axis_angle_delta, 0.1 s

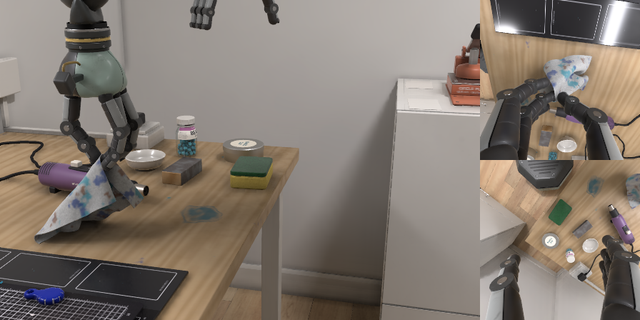R 549 110 289, 0 0 -100, 0 100 0, 126, tips 0 -75 145, 23 74 147, 0 74 147, -23 74 147. L 419 416 122, 0 0 -100, 68 73 0, 0, tips 0 5 143, 23 -25 146, 0 -11 148, -23 -24 146. Camera -371 639 366, 82 -48 -31, -50 -86 -1

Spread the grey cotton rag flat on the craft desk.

right position: 0.0 0.0 0.0; rotation: 0.68 -0.73 0.08 0.1
left position: -0.7 -0.8 -0.7; rotation: -0.94 0.14 -0.31 0.1; thumb: 0.0 -1.7 -1.0; index: 0.0 0.0 0.0; middle: 0.0 1.6 -0.6; ring: 0.0 0.0 0.0
